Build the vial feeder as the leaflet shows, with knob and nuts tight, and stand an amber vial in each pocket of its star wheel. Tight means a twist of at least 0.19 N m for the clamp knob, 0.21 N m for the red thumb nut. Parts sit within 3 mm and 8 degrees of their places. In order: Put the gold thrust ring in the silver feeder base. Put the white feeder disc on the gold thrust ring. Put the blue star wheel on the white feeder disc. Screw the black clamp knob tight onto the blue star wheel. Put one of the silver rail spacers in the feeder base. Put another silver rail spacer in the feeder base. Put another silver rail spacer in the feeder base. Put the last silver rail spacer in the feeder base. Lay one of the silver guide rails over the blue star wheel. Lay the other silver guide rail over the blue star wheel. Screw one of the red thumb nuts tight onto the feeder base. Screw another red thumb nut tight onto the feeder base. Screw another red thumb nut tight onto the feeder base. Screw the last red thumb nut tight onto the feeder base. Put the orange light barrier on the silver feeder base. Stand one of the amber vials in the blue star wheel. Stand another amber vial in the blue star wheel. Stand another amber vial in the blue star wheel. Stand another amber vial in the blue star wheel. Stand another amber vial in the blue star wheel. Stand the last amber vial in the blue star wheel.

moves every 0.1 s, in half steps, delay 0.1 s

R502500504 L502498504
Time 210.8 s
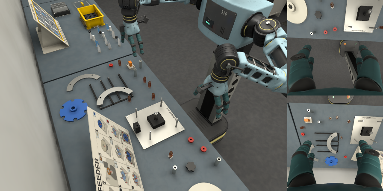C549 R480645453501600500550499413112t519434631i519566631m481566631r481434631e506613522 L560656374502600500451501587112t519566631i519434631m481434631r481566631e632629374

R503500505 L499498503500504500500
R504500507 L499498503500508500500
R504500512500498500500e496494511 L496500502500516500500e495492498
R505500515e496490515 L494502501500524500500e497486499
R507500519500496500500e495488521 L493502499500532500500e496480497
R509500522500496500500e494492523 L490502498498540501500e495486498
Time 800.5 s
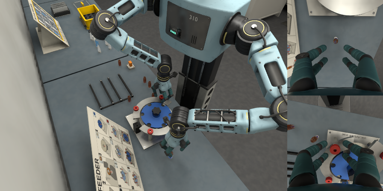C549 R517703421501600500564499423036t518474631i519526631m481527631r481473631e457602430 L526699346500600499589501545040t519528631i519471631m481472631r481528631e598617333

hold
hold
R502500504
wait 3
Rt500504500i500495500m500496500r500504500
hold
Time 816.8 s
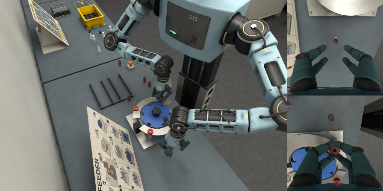C549 R519703420501600501593499535000t519494630i519505630m481506630r481494630e459649470 L526699346500600499589501545040t519528631i519471631m481472631r481528631e598617333

R502498504500610500500
R502498504500580500500
R502498504498546501500
hold
hold
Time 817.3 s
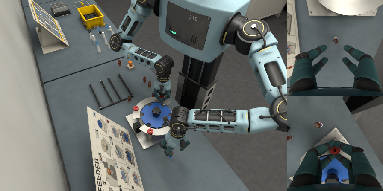C549 R518703420501600501598499478000t519494630i519505630m481506630r481494630e465654476 L526699346500600499589501546040t519528631i519471631m481472631r481528631e598617333

Rt499505498i500493497m500492496r500508497
Rt499506497i500491496m500490495r500509496
hold
Rt500500499i500498498m500497498r500503498
Rt500488501i500512501m500510500r500490500
Rt500480502i500521502m500519501r500481501
Rt499480502i500522502m500520501r500480501
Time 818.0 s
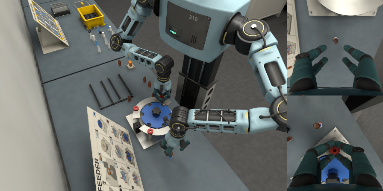C549 R518703420501600500597499477002t519490630i519508629m481509630r481491630e466654477 L526699346500600499589501545040t519528631i519471631m481472631r481528631e598617333

Rr500481501
Rt500495500i500507500m500507500r500492500
Ri500502500m500502500r500498500
R501498502r500502500
R501492502
R500488504500498500500
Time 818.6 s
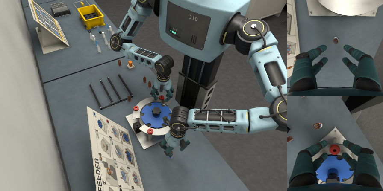C549 R518703421501600500597499477037t519474631i519526631m481526631r481473631e465654477 L526699346500600499589501545040t519528631i519471631m481472631r481528631e597617333

R499488503500488500500
R497492504501470502500
R498496501500444500500e472476471
R500500500500418500500e457460455
R500500500500400500500e454454449
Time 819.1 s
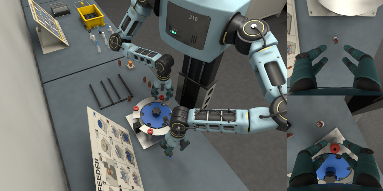C549 R518701421501600500600499490037t519474631i519526631m481526631r481474631e464653475 L526699346500600499589501545040t519528631i519471631m481472631r481528631e597617333

R499500503500392500500e460454453
R499498503502390499500
R499498503502390499500
R499498503500390500500
R499500503500390500500
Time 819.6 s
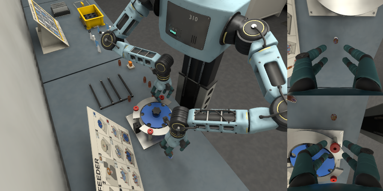C549 R519701421500600501582499557037t519474631i519526631m481526631r481474631e456645466 L526699346500600499589501545040t519528631i519471631m481472631r481528631e597617333

R499500503500390500500
R499500503500390500500
R499500503500390500500
R501500502500390500500
R501500502500390500500
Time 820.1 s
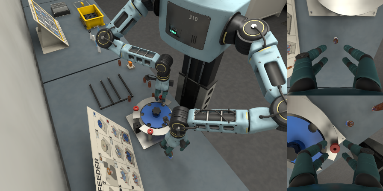C549 R520702421499600501521499598037t519474631i519526631m481526631r481474631e452638460 L526699346500600499589501545040t519528631i519471631m481472631r481528631e597617333

R501500502500388500500e490456458
R501500502500388500500e491460464
R501500502500390500500e493464468
R501500502500390500500e496466470
R499500503500390500500
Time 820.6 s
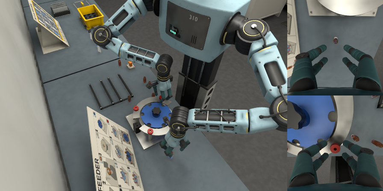C549 R520702422499600500448499585037t519474631i519526631m481526631r481474631e450630452 L526699346500600499589501545040t519528631i519471631m481472631r481528631e597617333

R499500503500390500500
R500500504500390500500
R500500504500390500500
R500498504500388500500
R499498503500388500500
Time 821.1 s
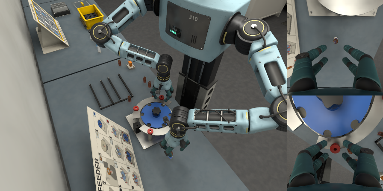C549 R519702423499600499404499527037t519474631i519526631m481526631r481474631e450623446 L526699346500600499589501545040t519528631i519471631m481472631r481528631e597617333

R499498503500388500500
R499500503500390500500
R499500503500390500500
R501500502500390500500
R501498502500390500500
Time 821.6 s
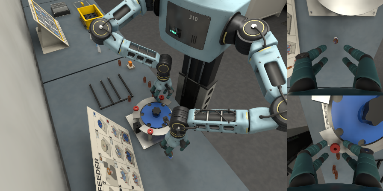C549 R518702423500600498412499453037t519474631i519526631m481526631r481474631e451614439 L526699346500600499589501545040t519528631i519471631m481472631r481528631e597617333

R501498502500390500500
R499498503501390502500
R499498503501390502500
R501500502500388500500
R501500502502388499500
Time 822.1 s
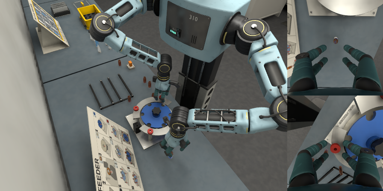C549 R517702422500600499467499405037t519474631i519526631m481526631r481474631e455605433 L526699346500600499589501545040t519528631i519471631m481472631r481528631e597617333

R501500502500388500500
R501498502500390500500
R501500502500394500500
R499502503500410500500
R499504503500432500500
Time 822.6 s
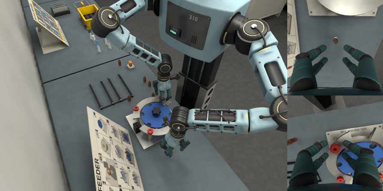C549 R517702421501600499541499409037t519474631i519526631m481526631r481474631e460597427 L526699346500600499589501545040t519528631i519471631m481472631r481528631e597617333

R499506503500458500500
R499506503
hold
hold
hold
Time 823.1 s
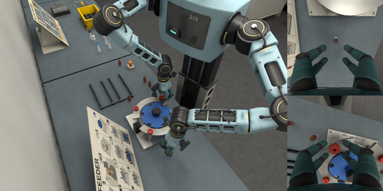C549 R517703421501600500567499426037t519474631i519526631m481526631r481474631e463594425 L526699346500600499589501545040t519528631i519471631m481472631r481528631e597617333

hold
R500502504t500505500i500495500m500495500r500505500
R500504504
Rt500505500i500495500m500495500
Rt500505500i500495500m500495500r500505500
Rt500505500i500495500m500495500r500504500
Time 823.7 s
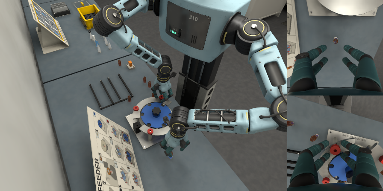C549 R517703421501600500567499426027t519479631i519522631m481522631r481479631e463594425 L526699346500600499589501545040t519528631i519471631m481472631r481528631e598617333

R501500502500506500500t500505500i500495500m500495500r500504500
R502500504500534500500t500505500i500495500m500495500r500504500
R500500504500570500500t500505500i500495500m500495500r500504500
R500500504500596500500t500505500i500495500m500495500r500504500
R500500504500610500500t500505500i500495500m500495500r500504500
